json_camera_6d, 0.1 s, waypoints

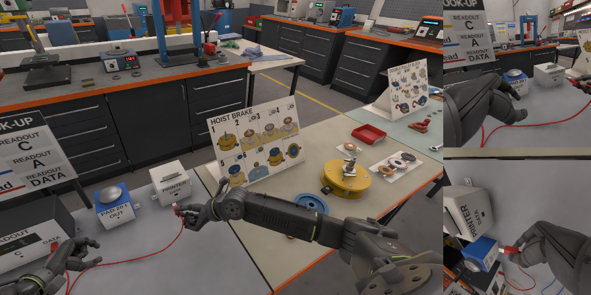R -132 196 657, -99 -10 12, 0 78 62, 1, tips 13 30 104, 13 50 106, 6 37 56, -8 35 49, -18 34 45. L -305 256 521, 47 35 81, 48 67 -57, 11, tips 13 -22 104, 13 -56 105, 5 -36 63, -8 -33 56, -18 -33 50. Base. Head -29 38. Camera 1511, 0 -79 -62
{"right": {"position": [-0.132, 0.196, 0.657], "rotation": [0.159, -0.615, 0.773, -0.001, 0.782, 0.623], "gripper": 0.001, "thumb": [0.013, 0.030, 0.104], "index": [0.013, 0.050, 0.106], "middle": [0.006, 0.037, 0.056], "ring": [-0.008, 0.035, 0.049], "little": [-0.018, 0.034, 0.045]}, "left": {"position": [-0.305, 0.256, 0.521], "rotation": [0.740, -0.657, -0.144, 0.483, 0.668, -0.567], "gripper": 0.011, "thumb": [0.013, -0.022, 0.104], "index": [0.013, -0.056, 0.105], "middle": [0.005, -0.036, 0.063], "ring": [-0.008, -0.033, 0.056], "little": [-0.018, -0.033, 0.050]}, "base": [0.000, 0.000, 0.000], "head": [-0.509, 0.665]}

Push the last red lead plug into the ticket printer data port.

{"right": {"position": [-0.133, 0.197, 0.656], "rotation": [0.153, -0.621, 0.769, 0.007, 0.779, 0.627], "gripper": 0.000, "thumb": [0.014, 0.036, 0.103], "index": [0.014, 0.044, 0.104], "middle": [0.006, 0.037, 0.056], "ring": [-0.008, 0.035, 0.049], "little": [-0.018, 0.034, 0.045]}, "left": {"position": [-0.306, 0.257, 0.520], "rotation": [0.738, -0.657, -0.153, 0.476, 0.669, -0.571], "gripper": 0.011, "thumb": [0.013, -0.022, 0.104], "index": [0.013, -0.056, 0.105], "middle": [0.005, -0.036, 0.063], "ring": [-0.009, -0.034, 0.056], "little": [-0.018, -0.033, 0.051]}, "base": [0.000, -0.012, 0.000], "head": [-0.509, 0.665]}
